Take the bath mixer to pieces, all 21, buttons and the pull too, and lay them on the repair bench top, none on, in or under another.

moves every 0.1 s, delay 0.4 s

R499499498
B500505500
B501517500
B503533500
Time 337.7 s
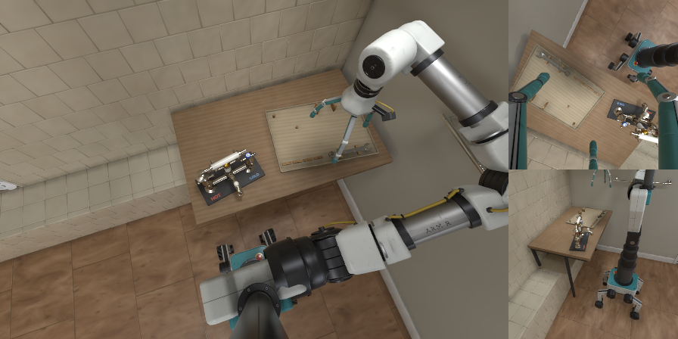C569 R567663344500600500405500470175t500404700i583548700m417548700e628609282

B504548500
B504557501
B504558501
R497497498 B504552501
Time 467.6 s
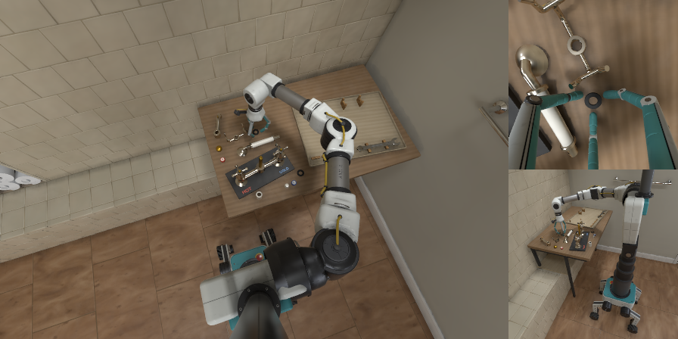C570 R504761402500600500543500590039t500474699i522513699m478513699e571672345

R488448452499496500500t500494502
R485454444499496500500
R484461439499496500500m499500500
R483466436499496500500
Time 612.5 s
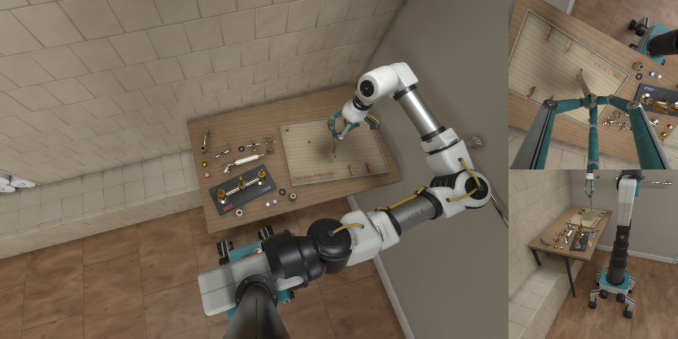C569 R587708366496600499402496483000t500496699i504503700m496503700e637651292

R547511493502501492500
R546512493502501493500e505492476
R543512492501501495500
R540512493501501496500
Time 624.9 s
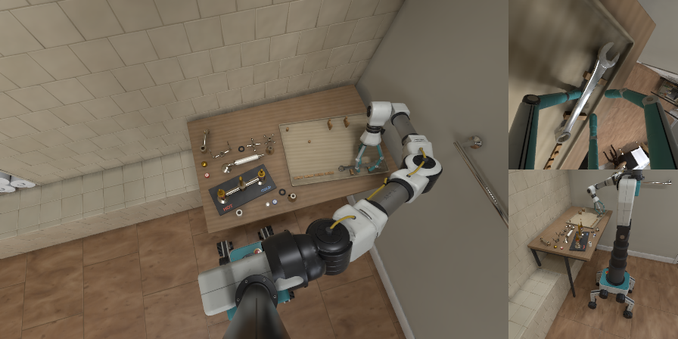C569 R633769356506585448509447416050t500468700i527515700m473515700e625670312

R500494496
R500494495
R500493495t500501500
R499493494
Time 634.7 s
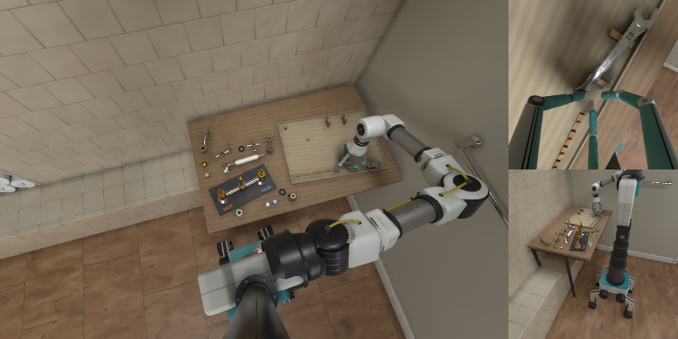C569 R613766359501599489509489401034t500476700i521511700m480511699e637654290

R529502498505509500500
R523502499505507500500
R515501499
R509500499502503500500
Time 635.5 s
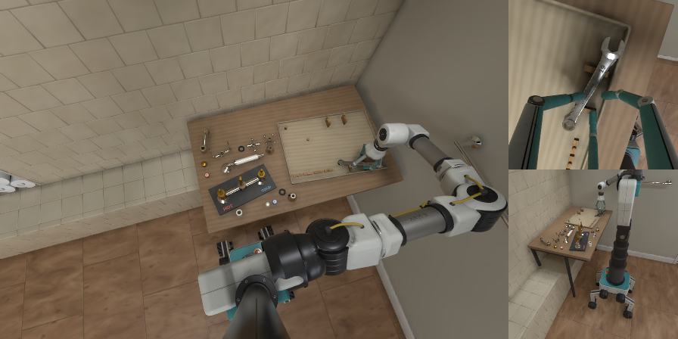C569 R629766360500600499492499400034t500476700i521511700m480511699e639649282

R500499500
R501499502501499499500
R502500503
R503501504500498500500
R503501504500498500500
R503502504500498500500
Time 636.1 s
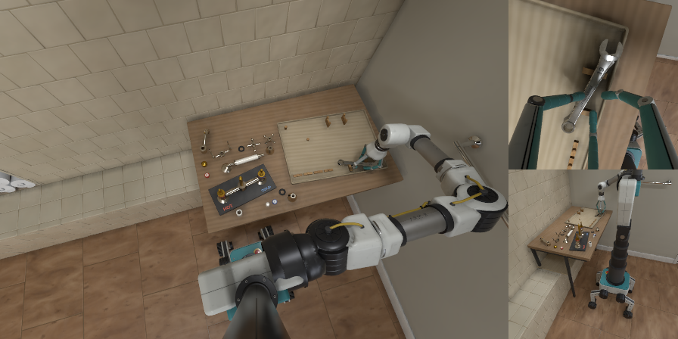C569 R630767360500600500491500400034t500476700i521511700m480511699e639649282

R502502503
R500503501
R499504499
R499505499
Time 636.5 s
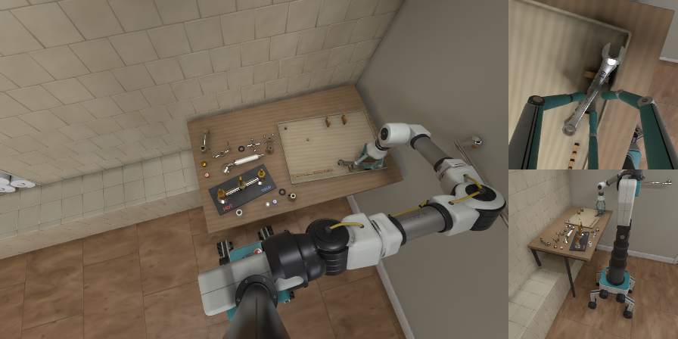C569 R631767361500600500493500400034t500476700i521511700m480511699e639650283

R499505499
R499505499
R499505499
R499504499
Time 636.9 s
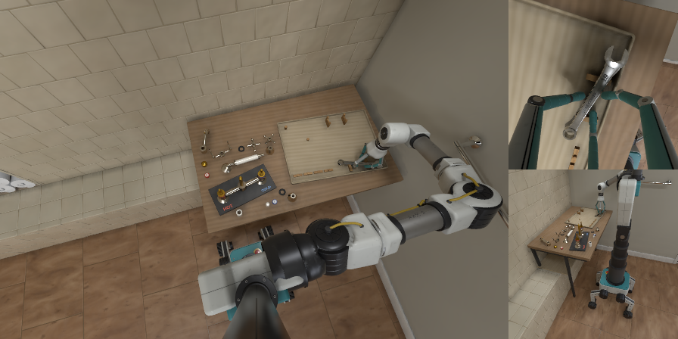C569 R632769362500600500494500400034t500476700i521511700m480511699e639651284

R499504499
R499504499
R499505498
R499504498
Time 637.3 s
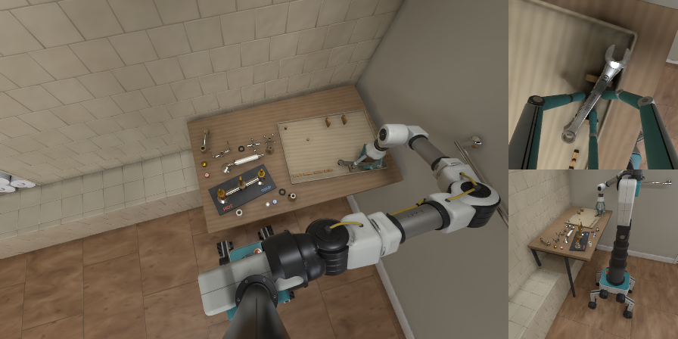C569 R632771362500600500494500400035t500476700i521512700m480511699e639652285

hold
R499498499i500501500
hold
hold
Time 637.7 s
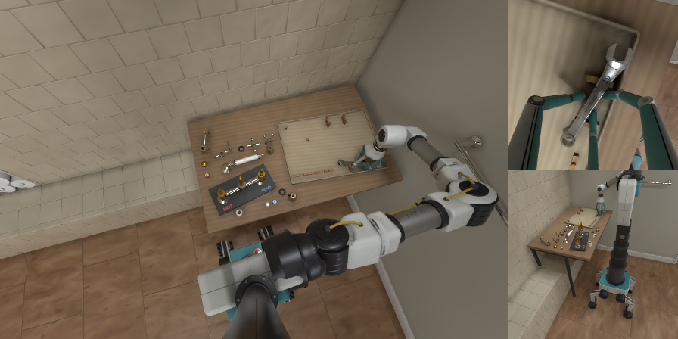C569 R632773362500600500494500400034t500476700i521511699m480511699e639652286

hold
hold
hold
R502496498
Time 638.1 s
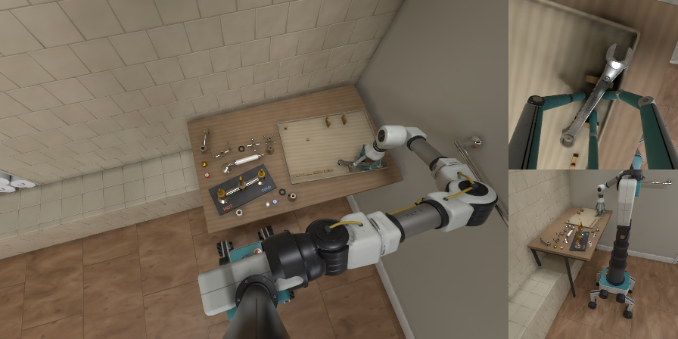C569 R632773362500600500494500400034t500476700i521512699m480511699e639652286

R504494498
R505493497
R505494498
hold
R501497499
hold
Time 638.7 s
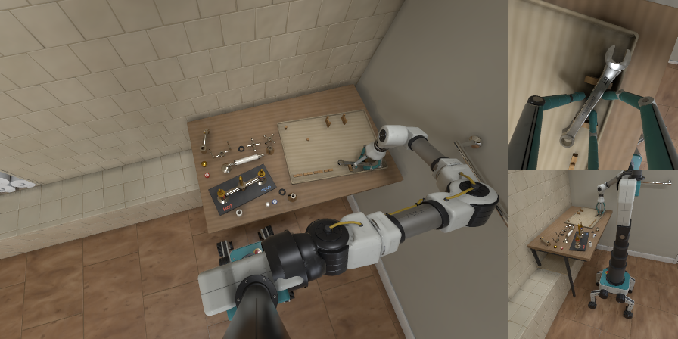C569 R633772362500600500494500400035t500476700i521512699m480511699e639652285

Rt500503500i498498500m502499500
Rt500509500i493496500m507496500
Rt500503499i496497499m504498499
Rt500511496i485491495m514492495
Rt500521492i475484489m524485489
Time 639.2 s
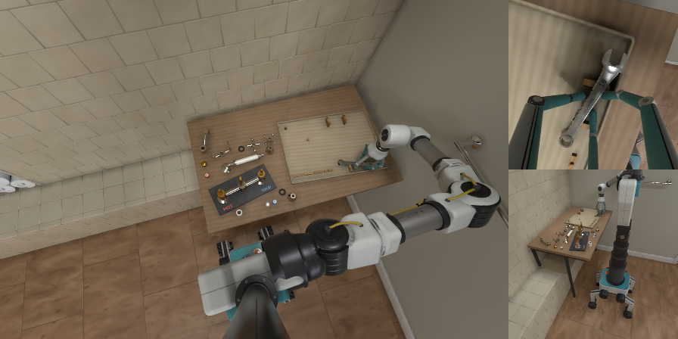C569 R634771362500600500494500400035t500476700i521512699m480511699e639651285

Rt500528489i471481486m529482486
Rt500528489i482482490m519482490
R499494499t500528490i478482488m521483489
R499492499
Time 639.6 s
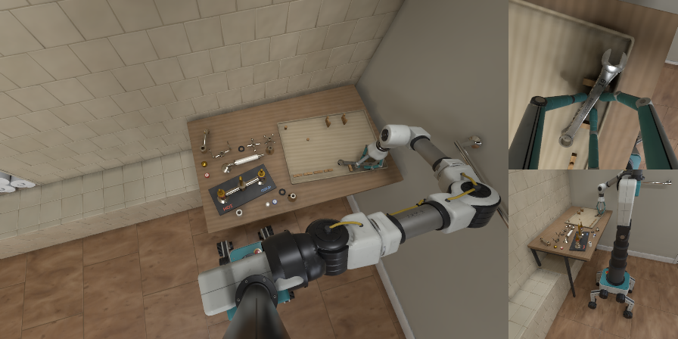C569 R634771362500600500494500400022t500481699i514509698m486509698e639651285

R499490499
R499489499m521482488
R499491498
hold
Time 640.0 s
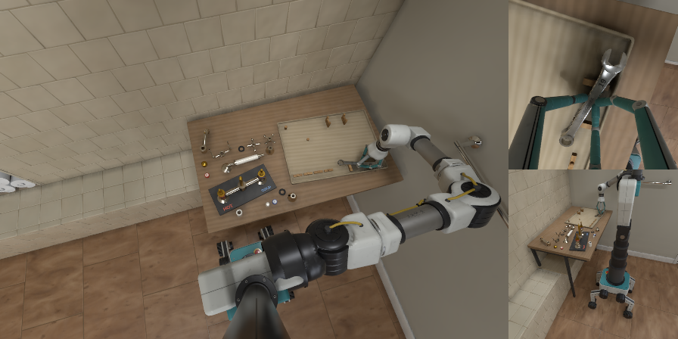C569 R634771362500600500494500400010t500483698i504508696m496508696e639651284

hold
hold
R499501499
R499504499
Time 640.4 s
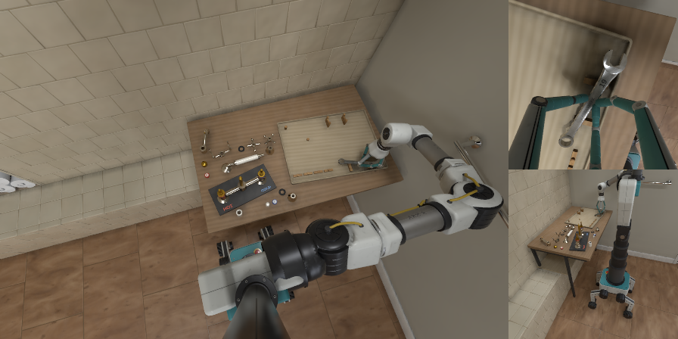C569 R634768362500600500494500400010t500483698i504508696m496508696e639650283

R499507499
R499507498i479482488m521482488
R499505498t500519494i487487493m513487493
Rt500505499i503496500m497496500
Rt500495501i514503503m486503503
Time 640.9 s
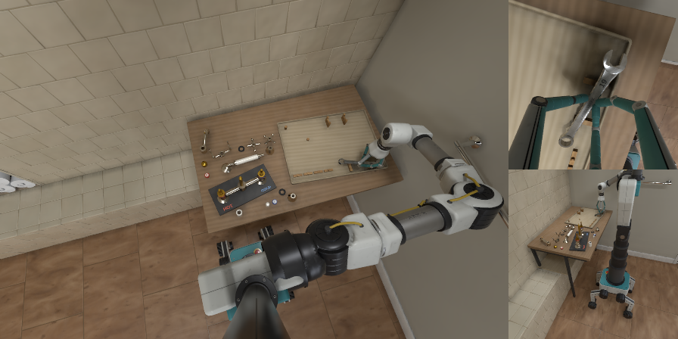C569 R634769362500600500494500400010t500483698i504508696m496508696e639651284

Rt500494501i516503503m484503503
Rt500495501i517503504m484504504
Rm493502502
Rt500500501i501500500m499501500
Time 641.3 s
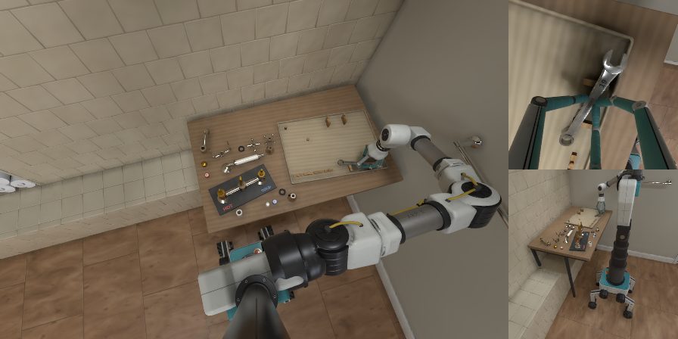C569 R634771362500600500494500400012t500482699i505508696m495508696e639651285

Rt500501500
hold
Ri499500500m501500500
hold
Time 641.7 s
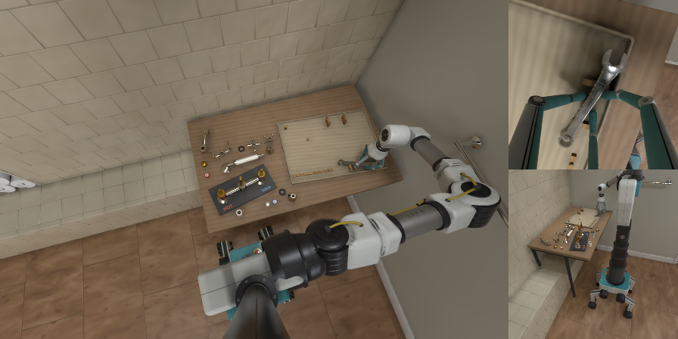C569 R634771362500600500494500400036t500476700i522512700m479512700e639651285

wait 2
R498499500
hold
Rt500503500i498499500m502499500
Rt500505500i496497500m504497500
Rt500505500
Rt500506500i496497500m504498500
Rt500500499i495497500m499500500
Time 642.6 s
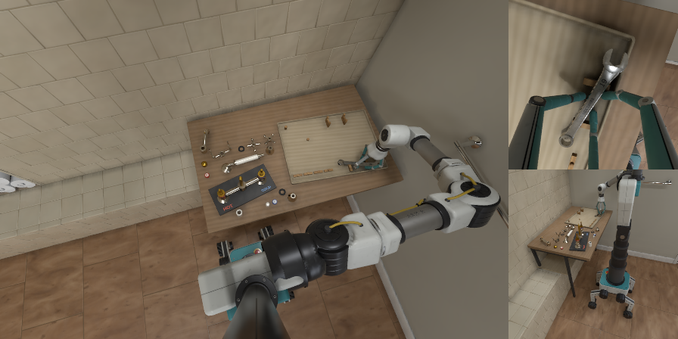C569 R634771362500600500494500400032t500478700i520512699m481512699e639652285

Rt500500499i495496500
Rt500507498i495495498m505496498
Rt500518495i483489492m519488493
Rt500528490i472482485m530482486
Rt500530488i471479484m528480486
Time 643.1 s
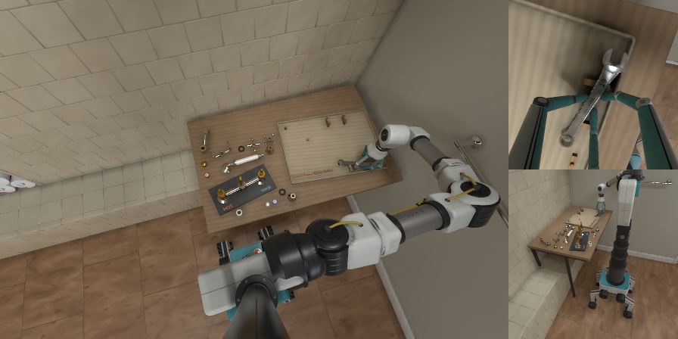C569 R634771362500600500494500400026t500481700i516511700m483511700e639652285

R499497499t500518493i479488490m521488490
R499494499t500509497i487494495m515493494
R499491499t500505499i492497498m510496497
R499489499t500503500i496498499m507498498
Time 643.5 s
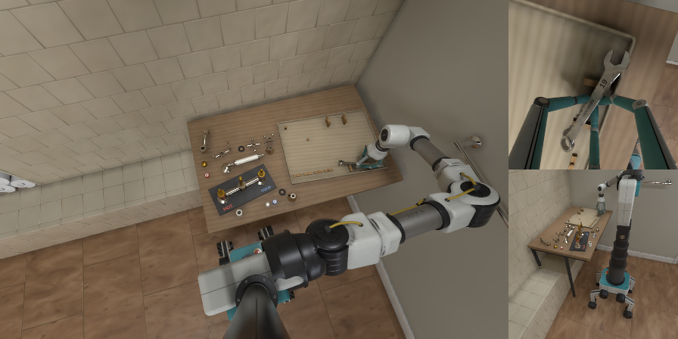C569 R634772362500600500494500400000t500497695i503501694m495501695e639652285

R499489498t500501501i499500500m504499500
R499491498t500500501i500500501m502500501
Rt500500501i501501501m500500501
Ri501500501m500501501
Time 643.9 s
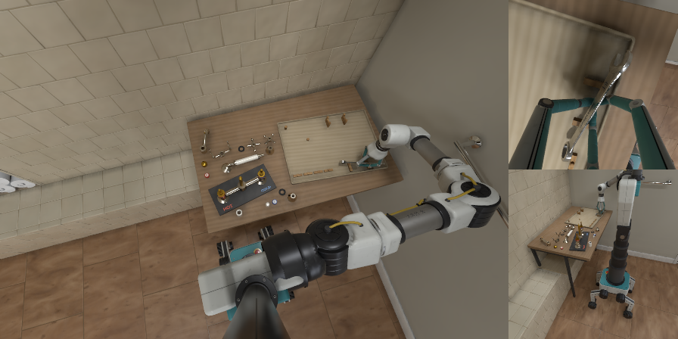C569 R634770362500600500494500400000t500495696i504502696m494502696e639651284

Ri501500501
Rt500501500m499500500
Ri501500500m499500500
R499498500500499500500t500500501i501500500m498500500
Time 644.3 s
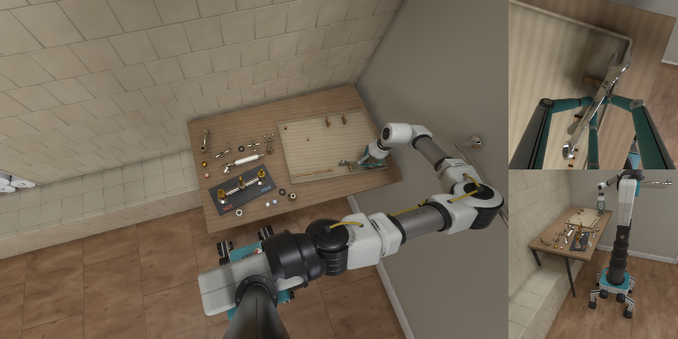C569 R634768362500600500494500400001t500493698i506504698m494503698e639650284

R498499501500497500500
R497501503500494500500m499500501
R496503504500491500500t500501499i501500500
R496505505500490500500
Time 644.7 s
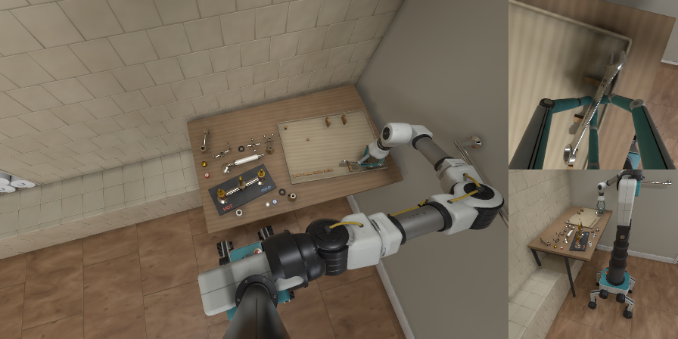C569 R634768362500600500494500400003t500492699i507505698m493504698e639650284

R497507504500491500500
R498507502
R499505500
R498503499t500499500i501500501m499500500
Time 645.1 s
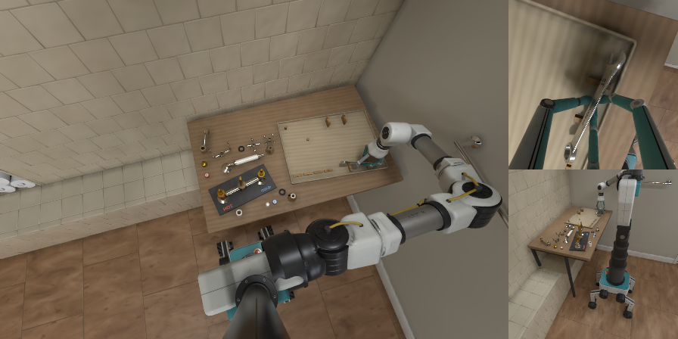C569 R633769363500600500501500400006t500491700i508505699m492505699e638652285

Rt500494500i506503501m495503500
Rt500488500i510505501m490506500
R499499499t500487500i510506500m489506500
hold
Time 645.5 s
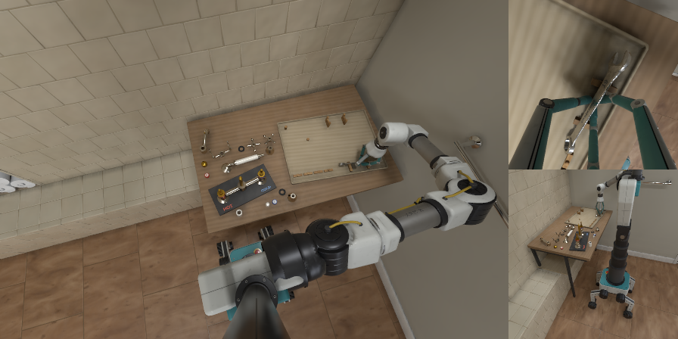C569 R633772364500600500507500400007t500491700i509506699m491505700e638653287

Rm497501500
Ri502500500
hold
Ri500499500
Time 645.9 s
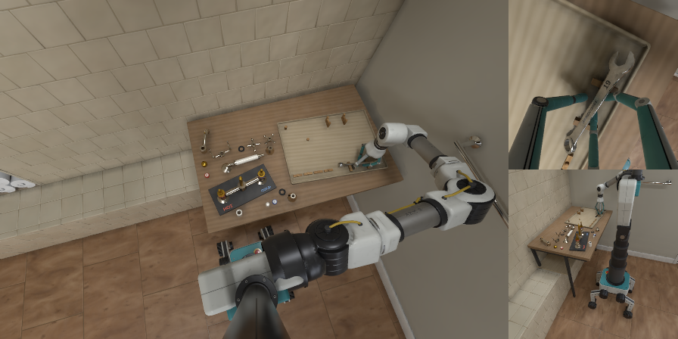C569 R633772364500600500507500400032t500478700i519511700m481512700e638653287

R499498498
R499498497
R499498496
R499498495
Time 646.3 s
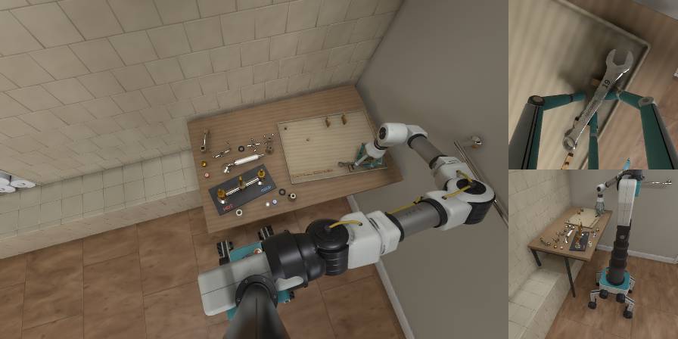C569 R633773364500600500507500400035t500476700i521512700m479512700e638653287

R500498494
R500498493
R500498493
R499497494
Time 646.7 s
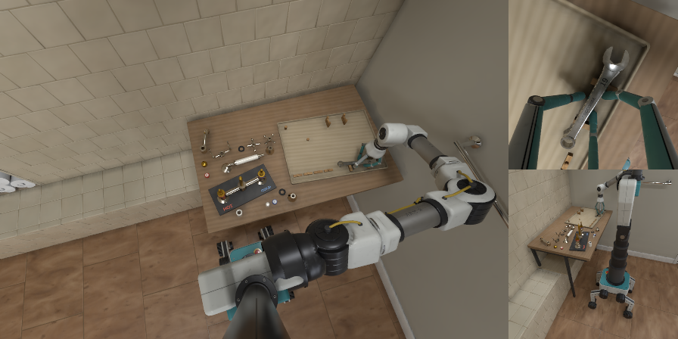C569 R633772364500600500507500400035t500476700i521512700m479512700e638653287

R499497495
R499496496
R499495497t500501500
R499495498
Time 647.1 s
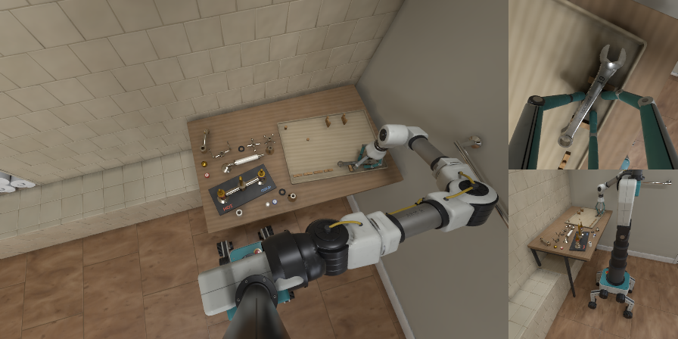C569 R633772362500600500507500400035t500476700i521512700m479512700e638652286

R499496499
hold
hold
R500499501500495500500
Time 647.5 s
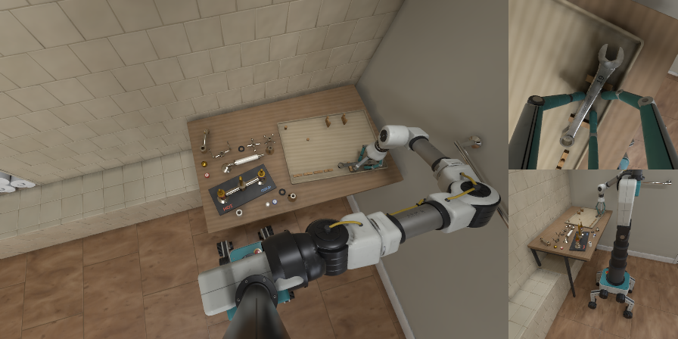C569 R633772361500600500507500400035t500476700i521512700m479512700e639651285

R502499503500491500500
R502499503500491500500
hold
hold
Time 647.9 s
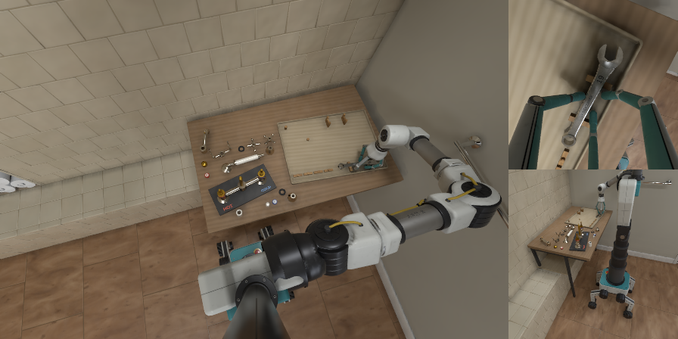C569 R633771361500600500507500400035t500476700i521512700m479512700e639651285

hold
Ri501500500
Rt500505500i496497500m505497500
hold
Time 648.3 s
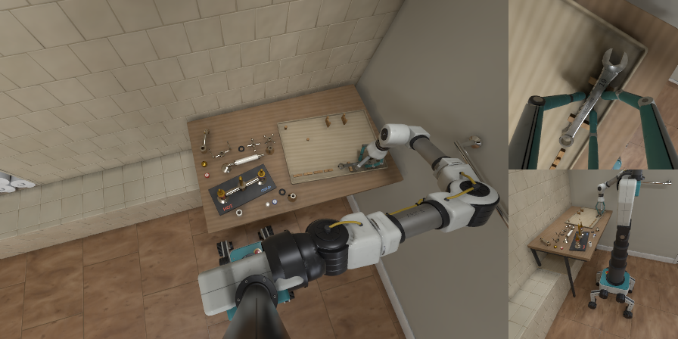C569 R634771362500600499516499401034t500476700i520512700m479512700e639652285

Rt500505500i496497500m505497500
Rt500501500i495497500m505497500
Rm500499500
Rt500506498i494496498m506496498
Rt500518494i484489493m518489492
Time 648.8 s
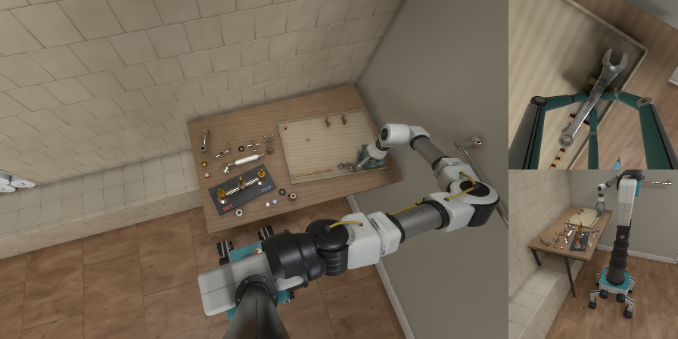C569 R634771362500600500516500401027t500480700i517511700m483510700e639652286

Rt500527489i473482486m530482485
R499497499t500530488i474480485m527480485
R499493499t500530488i482480489m517480490
R499490499t500528489i483480489m515478490
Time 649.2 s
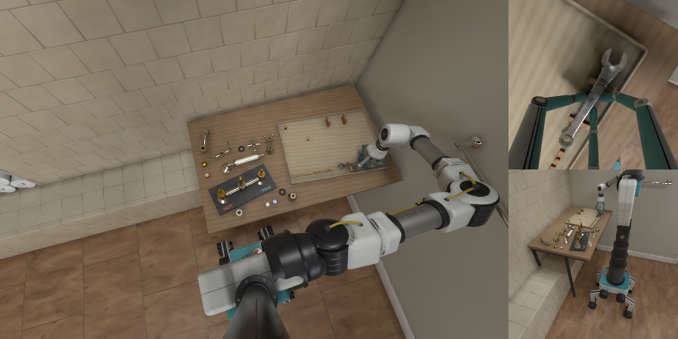C569 R634771362500600500516500401021t500481700i513509699m487509699e639652286

R499488499i484479490m514478490
R498490499i485478490m514477490
R498492499
Ri486479491m513477491
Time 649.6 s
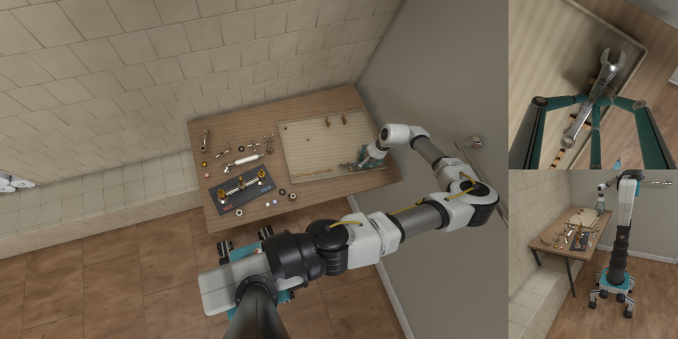C569 R634771362500600500516500401011t500482699i505508696m497508696e639651285

R499497498
Ri488479491m511477491
Ri478483487m522483487
R498497498
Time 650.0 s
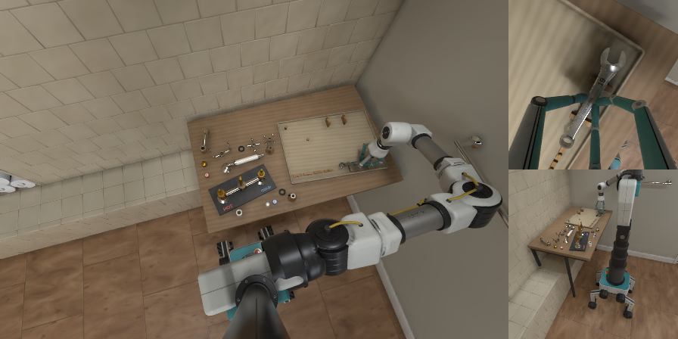C569 R634768363500600500516500401010t500481699i505507696m496507696e639651284

R494494496500498500500
R487490492500495501500
R472487485501489501500
R457486478501483501500
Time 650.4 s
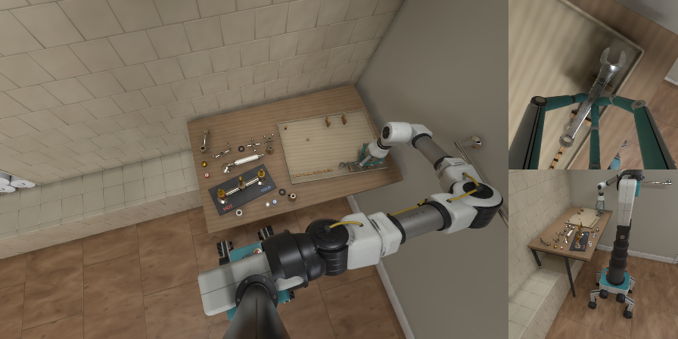C569 R634768362500600500516500401010t500481699i505507696m496507696e639651284

R444487472500479501500e503493486
R438489470500478501500
R436491470500478502500
R436493471500478502500
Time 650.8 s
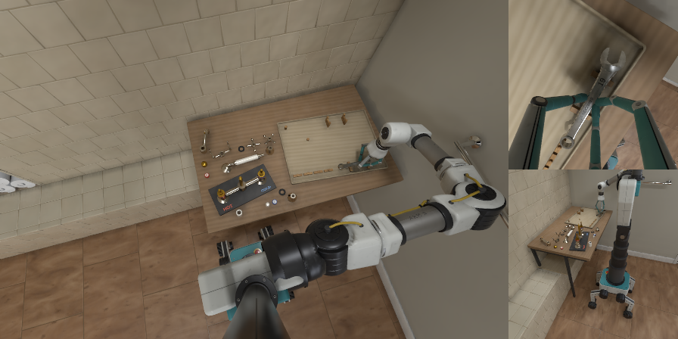C569 R628766360499600500523500403011t500482699i505507696m497507696e639648281

R435493471500478502500
R434493471500478502500
R434493471500478502500
R435493471500479501500m521481487
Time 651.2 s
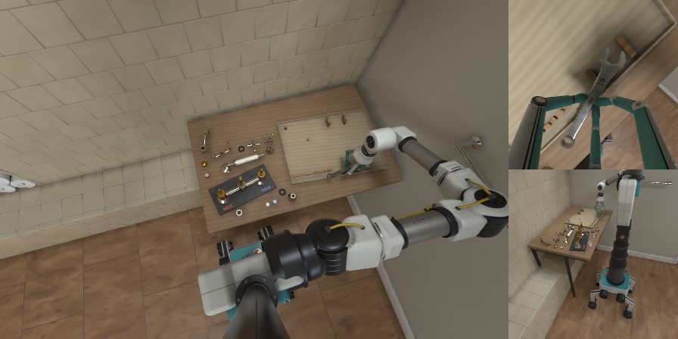C569 R611763352499600500544501410011t500482699i505507696m497507696e640646278

R435493472500479501500
R435493472500479502500
R435493472500480502500
R436493471500480502500
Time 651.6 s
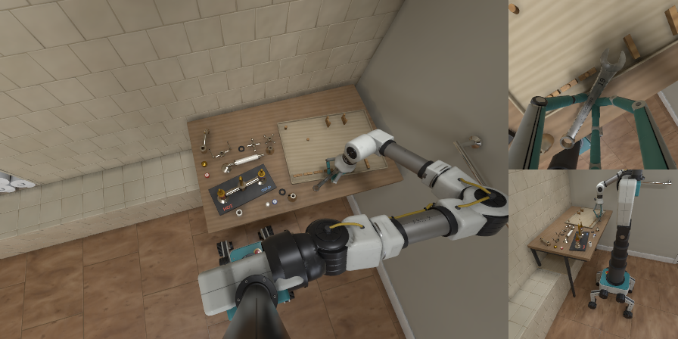C569 R587761341497600500567502426011t500482699i505507696m497507696e640647281

R435492471500480502500
R436492470501480502500
R436492470501481502500
R436492469501481501500e473531548
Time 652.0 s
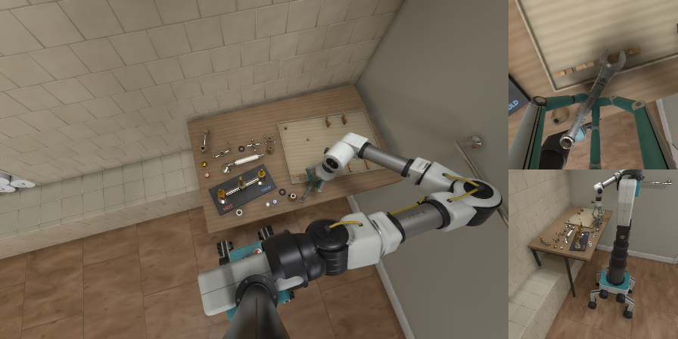C569 R566759332495600499583504444011t500482699i505507696m497507696e637653290

R436491469501482501500
R436491469501482501500
R437491468501482501500
R437491467501482502500
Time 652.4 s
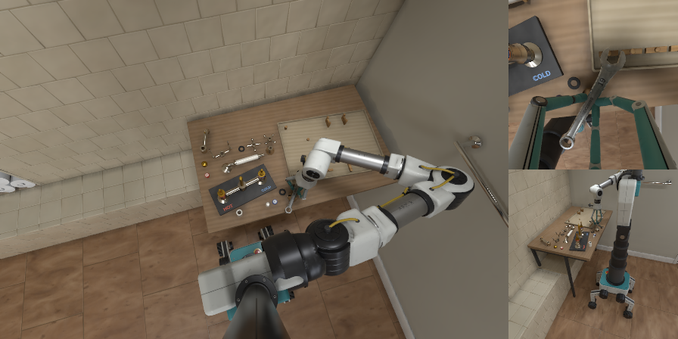C569 R545757322494600499593506464011t500482699i505507696m497507696e631665304

R438490468501483502500i478481487m520480488
R438490467501484502500
R438491467501484501500e418530544
R437491468501484501500e412526538
